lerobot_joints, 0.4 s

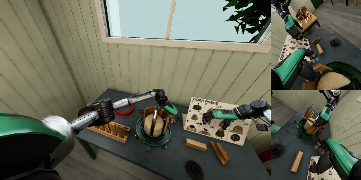R joints 55 32 -40 46 86 -84 -83, 563 -266 271, 0 0 -100, 13 99 0, 65, tips 15 6 124, 21 87 126, 4 87 126, -13 87 122, -27 89 109. L joints 58 14 -65 57 85 -62 -55, 531 -20 238, 0 1 -100, -9 100 1, 36, tips 15 -21 125, 24 -72 125, 6 -72 125, -10 -39 65, -22 -40 58. Torso joints 435. Base. Camera 82 34 770, 75 32 -58, 39 -92 0
{"right_j1.pos": 55.3, "right_j2.pos": 31.7, "right_j3.pos": -39.6, "right_j4.pos": 46.4, "right_j5.pos": 85.6, "right_j6.pos": -83.7, "right_j7.pos": -83.4, "right_grip.pos": 68, "right_thumb_x.pos": 15.2, "right_thumb_y.pos": 6.4, "right_thumb_z.pos": 124.5, "right_index_x.pos": 20.7, "right_index_y.pos": 86.9, "right_index_z.pos": 125.7, "right_middle_x.pos": 4.1, "right_middle_y.pos": 86.9, "right_middle_z.pos": 125.8, "right_ring_x.pos": -12.9, "right_ring_y.pos": 86.8, "right_ring_z.pos": 121.6, "right_little_x.pos": -27.4, "right_little_y.pos": 88.8, "right_little_z.pos": 109.3, "left_j1.pos": 58.2, "left_j2.pos": 13.6, "left_j3.pos": -65.4, "left_j4.pos": 56.9, "left_j5.pos": 84.8, "left_j6.pos": -62.1, "left_j7.pos": -55.2, "left_grip.pos": 38, "left_thumb_x.pos": 15.2, "left_thumb_y.pos": -21.0, "left_thumb_z.pos": 124.5, "left_index_x.pos": 23.8, "left_index_y.pos": -72.0, "left_index_z.pos": 125.1, "left_middle_x.pos": 6.3, "left_middle_y.pos": -72.4, "left_middle_z.pos": 125.3, "left_ring_x.pos": -10.1, "left_ring_y.pos": -39.2, "left_ring_z.pos": 64.7, "left_little_x.pos": -21.7, "left_little_y.pos": -39.7, "left_little_z.pos": 58.2, "t1.pos": 434.6, "forward.pos": 0.0, "left.pos": 0.0, "turn_left.pos": 0.0}

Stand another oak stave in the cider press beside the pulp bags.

{"right_j1.pos": 55.4, "right_j2.pos": 31.6, "right_j3.pos": -39.6, "right_j4.pos": 46.2, "right_j5.pos": 85.6, "right_j6.pos": -83.7, "right_j7.pos": -83.5, "right_grip.pos": 67, "right_thumb_x.pos": 14.9, "right_thumb_y.pos": 6.3, "right_thumb_z.pos": 124.5, "right_index_x.pos": 20.7, "right_index_y.pos": 86.9, "right_index_z.pos": 125.7, "right_middle_x.pos": 4.1, "right_middle_y.pos": 87.1, "right_middle_z.pos": 125.9, "right_ring_x.pos": -12.8, "right_ring_y.pos": 87.6, "right_ring_z.pos": 121.6, "right_little_x.pos": -27.4, "right_little_y.pos": 88.5, "right_little_z.pos": 109.4, "left_j1.pos": 59.5, "left_j2.pos": 15.7, "left_j3.pos": -64.7, "left_j4.pos": 61.8, "left_j5.pos": 84.2, "left_j6.pos": -64.0, "left_j7.pos": -51.0, "left_grip.pos": 38, "left_thumb_x.pos": 15.4, "left_thumb_y.pos": -21.1, "left_thumb_z.pos": 124.5, "left_index_x.pos": 23.7, "left_index_y.pos": -72.1, "left_index_z.pos": 125.0, "left_middle_x.pos": 6.3, "left_middle_y.pos": -71.6, "left_middle_z.pos": 125.3, "left_ring_x.pos": -10.2, "left_ring_y.pos": -40.2, "left_ring_z.pos": 65.6, "left_little_x.pos": -20.8, "left_little_y.pos": -39.8, "left_little_z.pos": 59.1, "t1.pos": 434.6, "forward.pos": 0.0, "left.pos": 0.0, "turn_left.pos": 0.0}
